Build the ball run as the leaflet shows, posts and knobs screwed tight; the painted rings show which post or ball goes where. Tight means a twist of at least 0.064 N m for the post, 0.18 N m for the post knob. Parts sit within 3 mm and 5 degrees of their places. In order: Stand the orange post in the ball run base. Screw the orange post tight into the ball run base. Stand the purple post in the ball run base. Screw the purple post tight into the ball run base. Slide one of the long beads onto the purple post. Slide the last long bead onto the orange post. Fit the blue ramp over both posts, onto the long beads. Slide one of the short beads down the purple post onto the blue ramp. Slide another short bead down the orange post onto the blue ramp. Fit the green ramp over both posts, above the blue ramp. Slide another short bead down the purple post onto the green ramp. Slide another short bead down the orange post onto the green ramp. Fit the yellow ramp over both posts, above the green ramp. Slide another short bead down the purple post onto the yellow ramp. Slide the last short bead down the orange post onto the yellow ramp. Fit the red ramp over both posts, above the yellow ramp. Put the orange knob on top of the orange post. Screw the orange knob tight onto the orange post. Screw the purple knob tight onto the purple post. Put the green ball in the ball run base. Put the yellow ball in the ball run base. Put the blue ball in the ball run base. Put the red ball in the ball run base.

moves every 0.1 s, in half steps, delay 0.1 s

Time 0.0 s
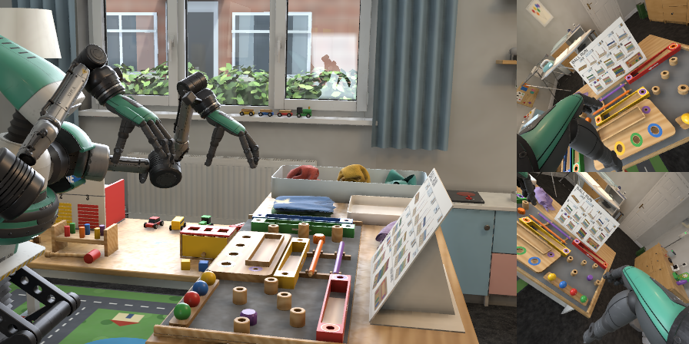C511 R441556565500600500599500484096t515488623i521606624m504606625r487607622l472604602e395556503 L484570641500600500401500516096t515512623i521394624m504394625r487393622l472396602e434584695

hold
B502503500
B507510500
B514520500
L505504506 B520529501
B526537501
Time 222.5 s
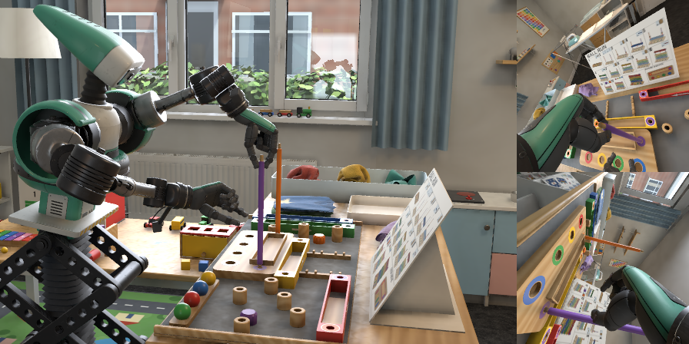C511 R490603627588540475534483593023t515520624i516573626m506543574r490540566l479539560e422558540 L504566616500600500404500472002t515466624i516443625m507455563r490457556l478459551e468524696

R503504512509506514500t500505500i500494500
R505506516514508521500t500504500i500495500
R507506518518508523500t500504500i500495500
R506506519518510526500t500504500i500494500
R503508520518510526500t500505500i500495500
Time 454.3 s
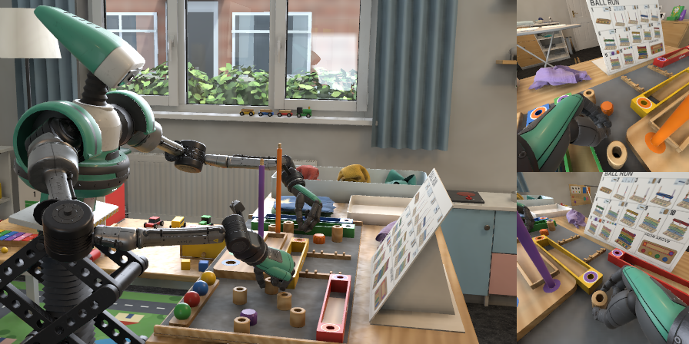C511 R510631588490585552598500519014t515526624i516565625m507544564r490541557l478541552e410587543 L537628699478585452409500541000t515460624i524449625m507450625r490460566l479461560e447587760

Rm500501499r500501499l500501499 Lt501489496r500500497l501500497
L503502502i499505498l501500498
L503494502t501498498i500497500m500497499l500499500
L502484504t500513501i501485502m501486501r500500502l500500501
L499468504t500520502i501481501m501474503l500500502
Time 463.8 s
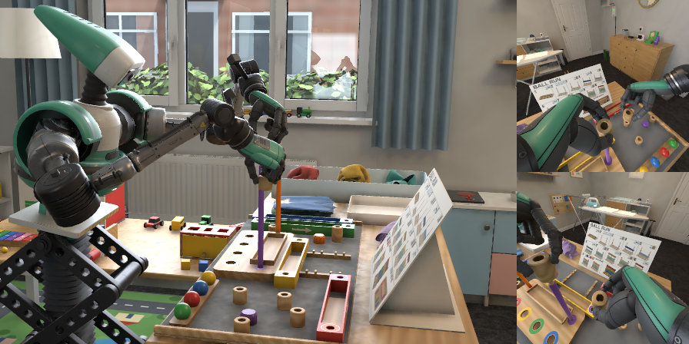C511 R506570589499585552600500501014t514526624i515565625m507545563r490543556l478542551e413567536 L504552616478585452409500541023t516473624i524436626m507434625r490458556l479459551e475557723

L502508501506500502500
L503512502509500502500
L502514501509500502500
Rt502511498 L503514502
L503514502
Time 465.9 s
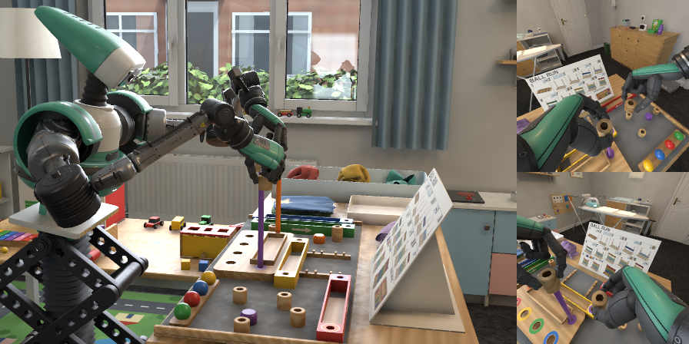C511 R506570589499585552600500501015t515526624i515565625m507545563r490543556l478542551e413568536 L504562616477587457409496541023t515473624i524436626m507434625r490458556l479459551e475560723

L503540502
L502556501497500500500
L502568501
L502570501
L502572501
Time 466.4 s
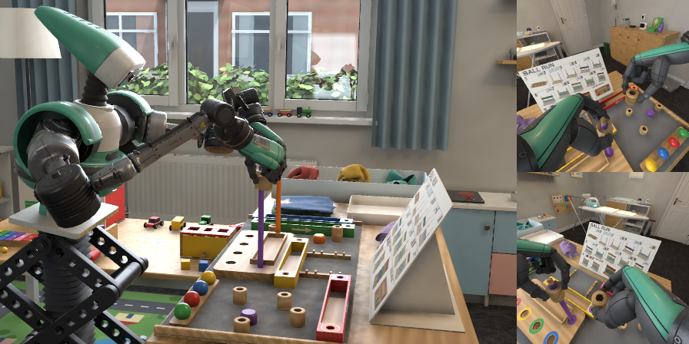C511 R506570589499585552600500501015t515526624i515565625m507545563r490543556l478542551e413568536 L504576616477587456409496541023t515473624i524436626m507434625r490458556l479459551e474567726

L502572501
L503570502e494522501
L503570502
L502568501
L500568500
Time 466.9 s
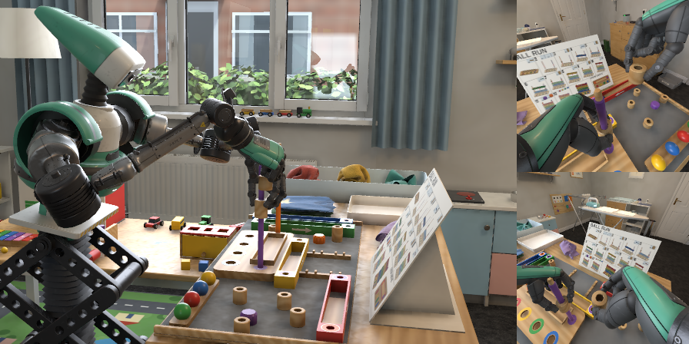C511 R506570589499585552600500501015t515526624i515565625m507545563r490543556l478542551e413568536 L504592616477587456409496541023t515473624i524436626m507434625r490458556l479459551e472574729

L501566498
L503568500
L502568501
L502568501
L502568501e493520492
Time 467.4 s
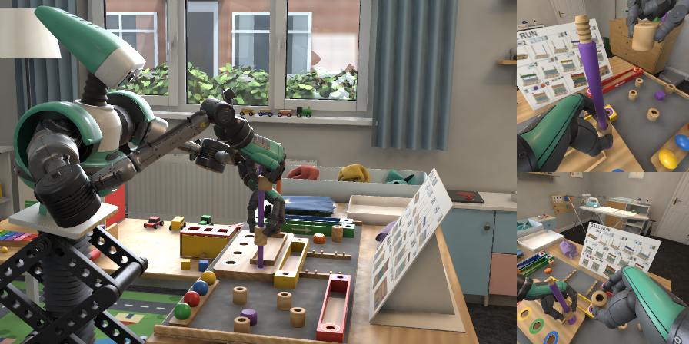C511 R506570589499585552600500501015t515526624i515565625m507545563r490543556l478542551e413568536 L504609616477587456409496541023t515473624i524437625m507434625r490458556l479459551e468581730

L502564504
L502550504
L502532504
L500514503
hold
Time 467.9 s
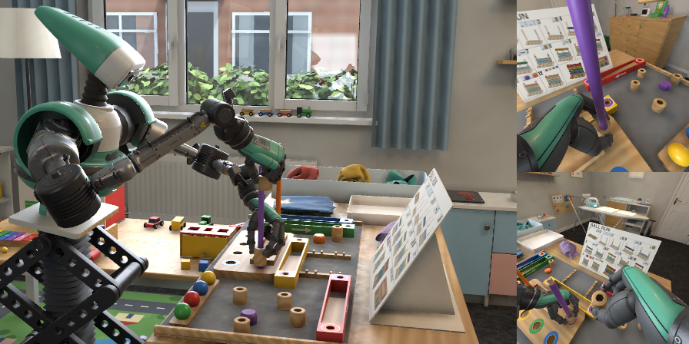C511 R506570589499585552600500501015t515526624i515565625m507545563r490543556l478542551e413568536 L504621616477587456409497541023t515473624i524437625m507433625r490458556l479459551e466586730

L502504501t503488497r500499499l500499500
hold
Rt502512497i501490497
hold
Lt501491498i499505499m500505499
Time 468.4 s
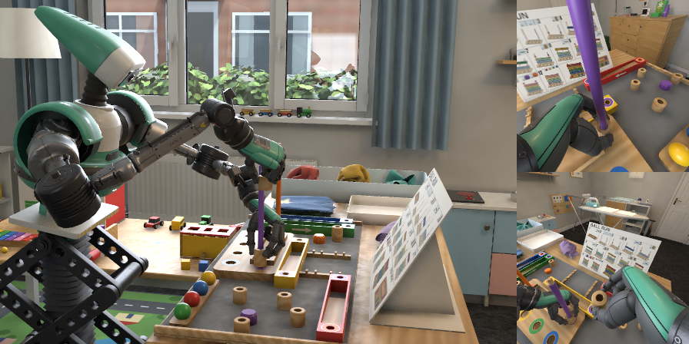C511 R506570589499585552600500501014t516526624i515565625m507545563r490543556l478542551e413568536 L504621616477587456409497541023t516473624i524437625m507433625r490457556l478458551e466586730

Lt500497500i500502500m500502500
Lt500501500i500499500m500499500
Lt500501500m500499500
Lt500502500i500498500m500498500
Lt500502500i500497500m500498500
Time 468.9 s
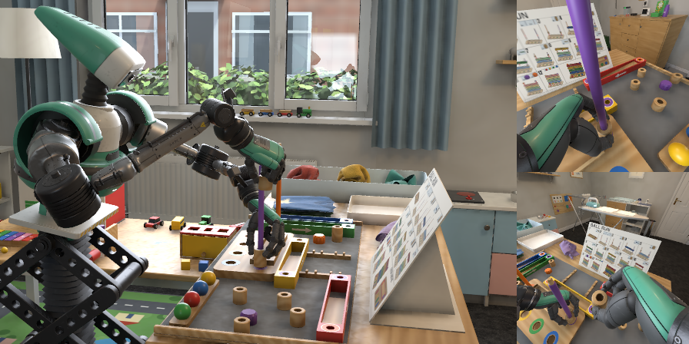C511 R506570589499585552600500501014t516526624i515566625m507545563r490543556l478542551e413568536 L503621616477587456409497541026t516475624i524435626m507432625r490457556l478458551e466586730

Lt500505500i500493500m500494500r500501501l500501501
Lt500508500i500489500m500491500r500501502l500500503
Lm500494500r500501505l500501504
Rt500511497i502489497 Lr500501504l501503504
Lr500501506l501502505
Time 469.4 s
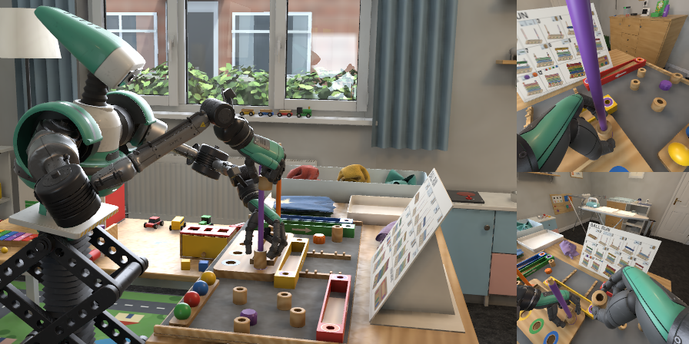C511 R506570589499585552600500501014t516526624i515566625m507545563r490543556l478542551e413568536 L503621616477587456409496541044t516483624i524424626m507423625r490459559l478459554e466586730

Lt499501500r500501505
Lr500501504
Lr500500502l500500502
L502502504
L506496512
L510488523
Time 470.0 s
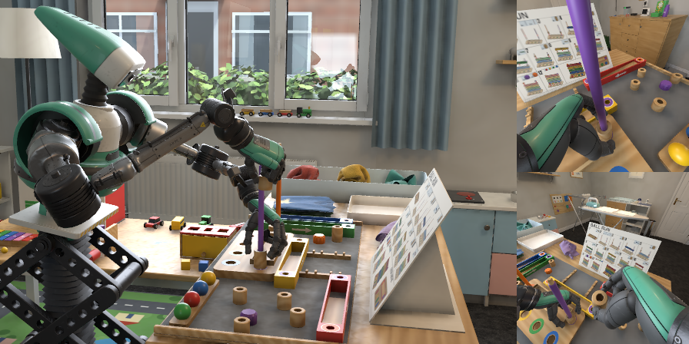C511 R506570589499585552600500501014t516526624i515566625m507545563r490543556l478542551e413568536 L503621616477587456409497541046t515484624i524423626m507423625r490460566l479461560e466586731

L519472544
L524456558
L527436555
L526424542e510458517
L524416535502502501500
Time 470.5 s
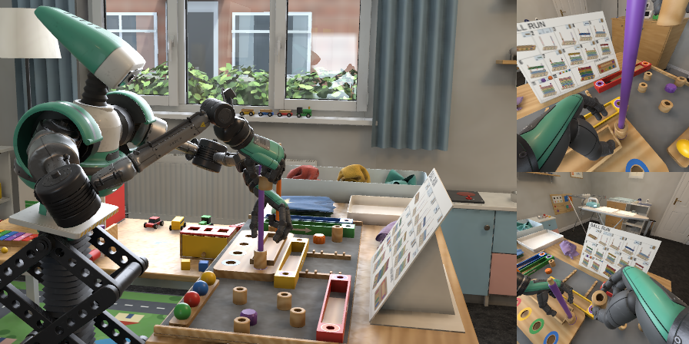C511 R506570589499585552600500501014t516526624i515566625m507545563r490543556l478542551e413568536 L508609628477587456409497540046t515484624i524423626m507423625r490460566l479461560e466579740

L524412535
L524412535
L525410534
L526410535
L527414538
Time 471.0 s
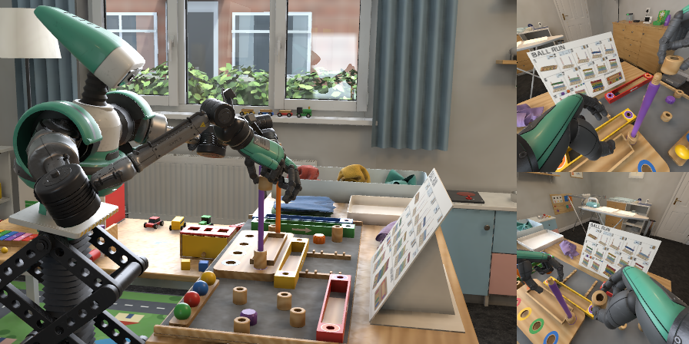C511 R506570589499585552600500501014t516526624i515566625m507545563r490543556l478542551e413568536 L514585637477587457409496541046t515484624i524423626m507423625r490460566l479461560e468569743

L535430551497500500500e503462510
L541448565
L546460579497500500500
L545466583496500499500
L545468586496500499500
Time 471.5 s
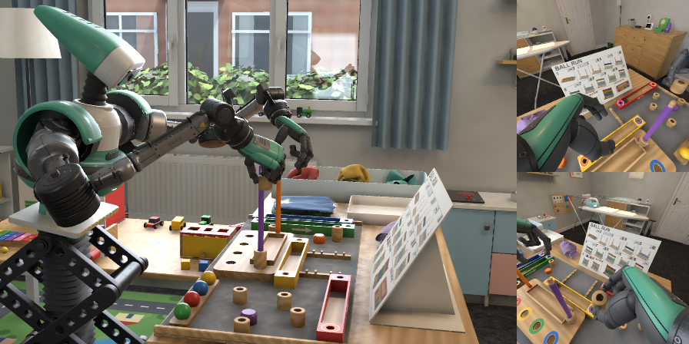C511 R506570589499585552600500501014t516526624i515566625m507545563r490543556l478542551e413567536 L523569652477586455409497541046t515484624i524423626m507423625r490460566l479461560e466564749

L545470586496500499500
L545472583
L545480576496500499500
L553512569
L562544564
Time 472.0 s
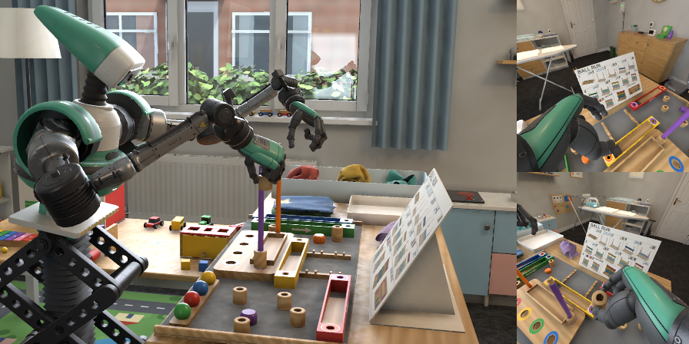C511 R506570589499585552600500501014t516526624i515566625m507545563r490543556l478542551e413567536 L535561673478585451409500541046t515484624i524423626m507423625r490460566l479461560e463562752

L564558558
L565556556
L564556558e511500486
L561558555
L548570539
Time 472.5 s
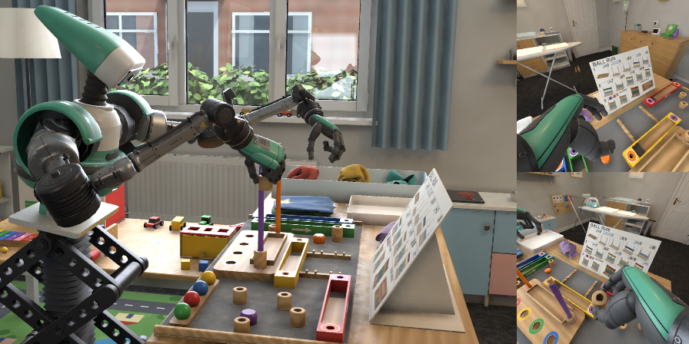C511 R506570589499585552600500501014t516526624i515566625m507545563r490543556l478542551e413568536 L549574687477584451409500542046t515484624i524423626m507423625r490460566l479461560e465564749

L536582519
L526592509
L522596504
L519600502
L517598500
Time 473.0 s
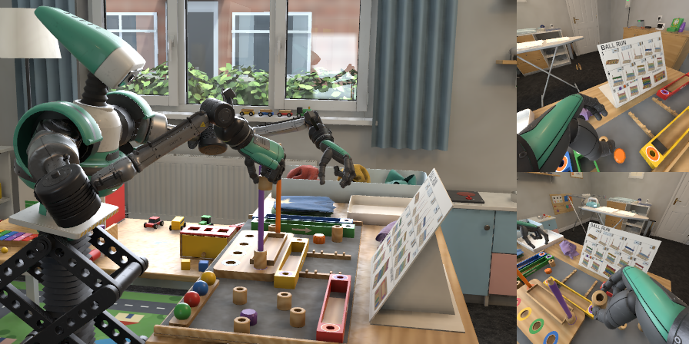C511 R506570589499585552600500501014t516526624i515566625m507545563r490543556l478542551e413568536 L558595692478584451409500541046t515484624i524423626m507423625r490460566l479461560e467570744

L518594499
L520586500
L517566500
L514542501
L510522500
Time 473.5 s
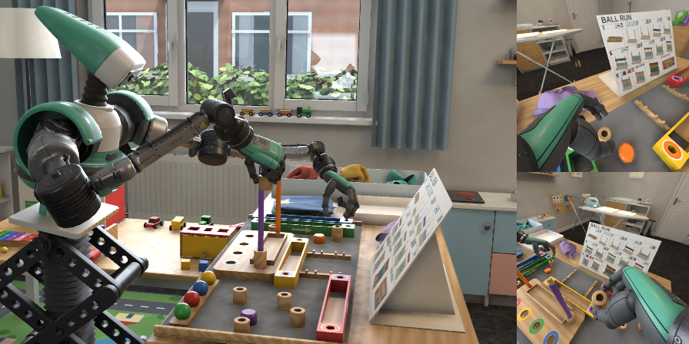C511 R506570589499585552600500501014t516526624i515566625m507545563r490543556l478542551e413568536 L561618691478584451409500541046t515484624i524423626m507423625r490460566l479461560e469576735

L508510503
hold
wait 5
L507506500
hold
hold
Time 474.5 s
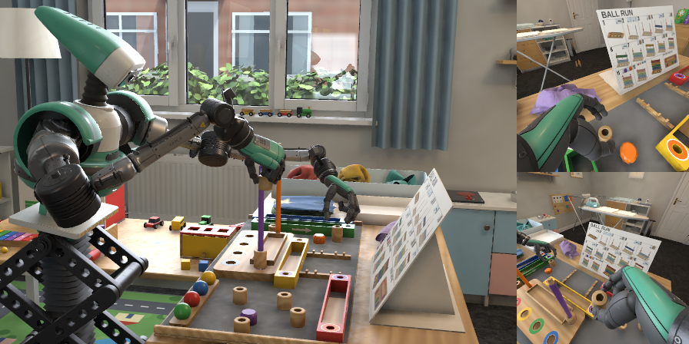C511 R506570589499585552600500501014t516526624i515566625m507545563r490543556l478542551e413568536 L561620691478585452409500541046t515484624i524423626m507423625r490460566l479461560e469577734

L508502503
hold
L508506503
L508512503
L506518505
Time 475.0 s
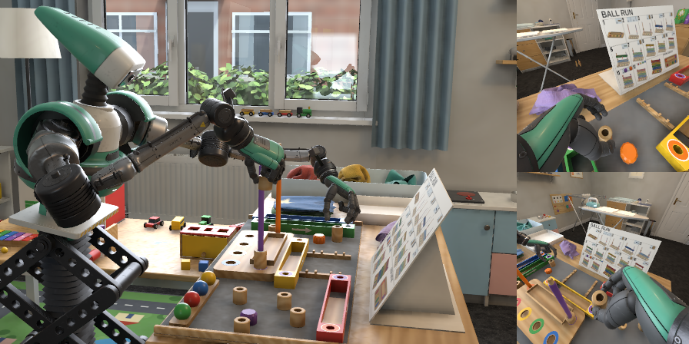C511 R506570589499585552600500501014t516526624i515566625m507545563r490543556l478542551e413568536 L562620691478585452409500541046t515484624i524423626m507423625r490460566l479461560e469576734

L508528506
L508534506
L509536504
L509532504
L509524504
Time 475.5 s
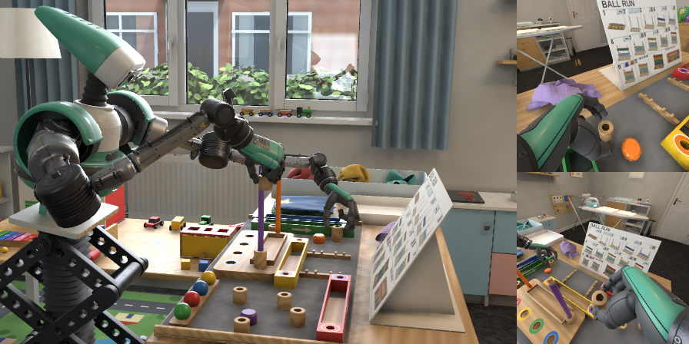C511 R506570589499585552600500501014t516526624i515566625m507545563r490543556l478542551e413568536 L562627692478585451409500541046t515484624i524423626m507423625r490460566l479461560e470577730

L510516503
hold
hold
L508504503
hold
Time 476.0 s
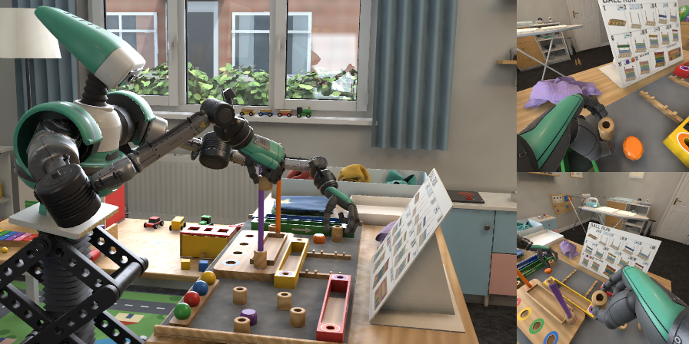C511 R506570589499585552600500501014t516526624i515566625m507545563r490543556l478542551e413568536 L562628692478585451409500541046t515484624i524423626m507423625r490460566l479461560e470577729

hold
hold
Lt500495500i499506500m500505500
hold
Lt500495500i500506500m500505500
Lt500496500i500506500m500505500
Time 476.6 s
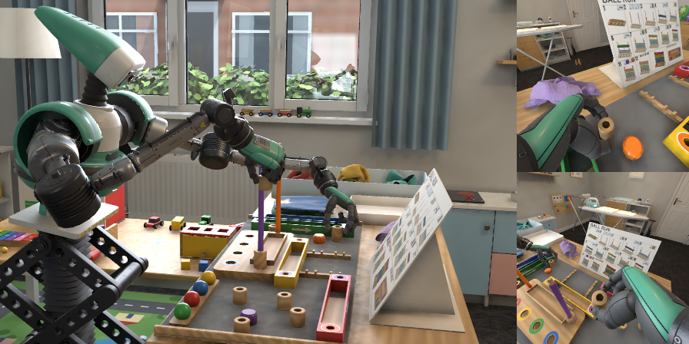C511 R506570589499585552600500501014t516526624i515566625m507545563r490543556l478542551e413568536 L562628692478585452409500541036t515479624i524429626m507428625r490460566l479461560e470577729

Lt500496500i500506500m500505500
Lt500496500i500507500m500505500
Lt500495500i500507500m500505500
Lt500500499i500501499m500505500
Lt500498500i500504499m500501500
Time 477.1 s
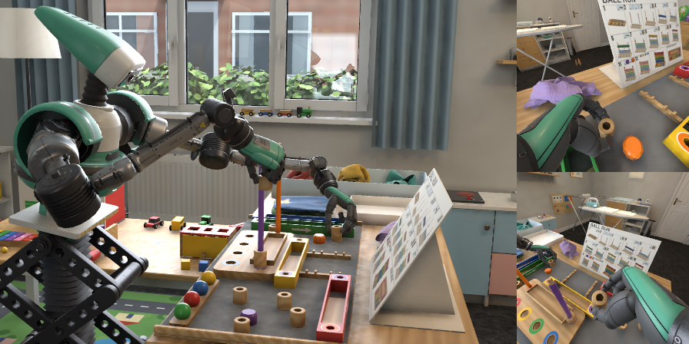C511 R506570589499585552600500501014t516526624i515566625m507545563r490543556l478542551e413568536 L562628692478585452409500541026t515477625i524435626m507435626r490460566l479461560e470577729

Lt501493499i499505499m499501499l500500499
Lt501488498i499506499m499502499r500500497l501500497
Lt501489498m500503499
Li499507498m500504499r500500497l501500497
Lr500500497l500500498
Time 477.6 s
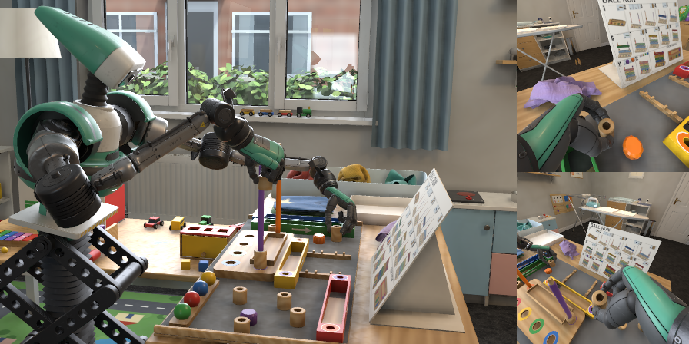C511 R506570589499585552600500501014t516526624i515566625m507545563r490543556l478542551e413568536 L562628692478585452409500541025t515475625i524436626m506436625r491460563l479461557e470577729

Lm500503499l500500498
L508498503r500500497l500500498
L505486504
L502464504r499499497l500499498e488496543
L496438502
L487420500
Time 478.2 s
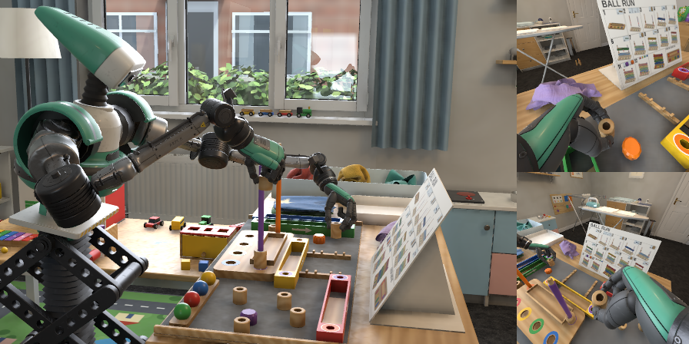C511 R506570589499585552600500501014t516526624i515566625m507545563r490543556l478542551e413568536 L561624692478585452409500541025t515475625i524436626m506436625r490460559l479460554e469577733

L474416501t501489498i499507498r500499499l500499499
L468414503t501488497i499508498m500504498r500499499
L468412503t501487497l500499499
L469410502t501486497i498509498r500499499l500499499
Rt500510498 L469412502
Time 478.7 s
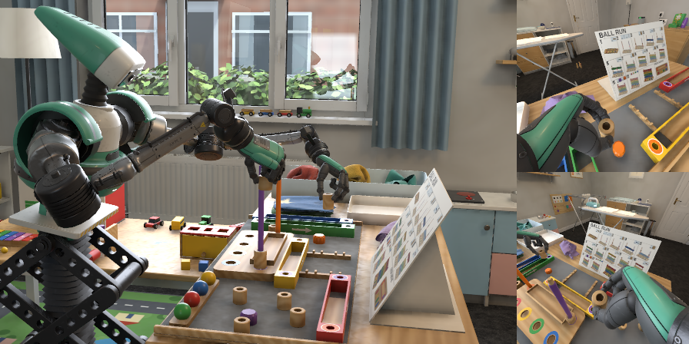C511 R506570589499585552600500501014t516526624i515566625m507545563r490543556l478542551e413568536 L554601692478585452409500541024t514475625i524436626m506436625r490458557l478459552e464574748

L467412500t502487497r500499499e488466533
L466410499
L466412499
L464414501
L465414504
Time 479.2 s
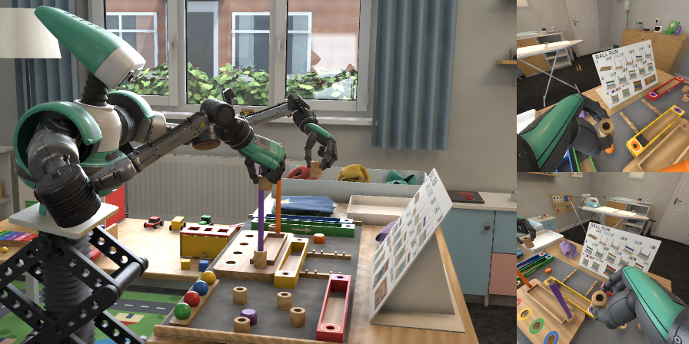C511 R506570589499585552600500501015t515526624i515565625m507545563r490543556l478542551e413568536 L544577692478585452409500541024t514475625i524436626m506436625r490457556l478458551e460566756

L462414501
L455422497502500501500
L442434487503500502500e491470516
L436454482504502505500e487476518
L434474481
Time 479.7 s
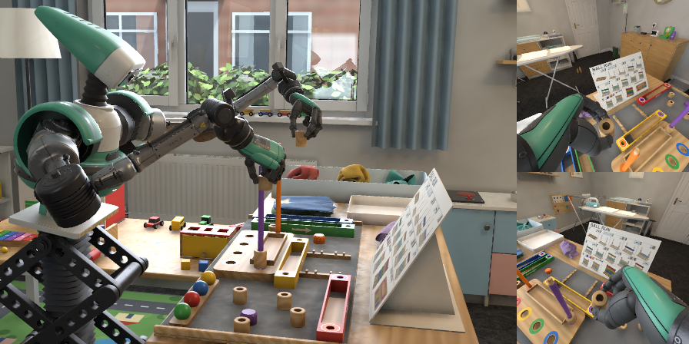C511 R506570589499585552600500501015t515526624i515565625m507545563r490543556l478542551e413568536 L532555690478585453409499541024t514475625i524436626m506436625r490457556l478458551e458560761

L445492484502500504500
L464506488500500503500
L483512492
L496508499
L502504501
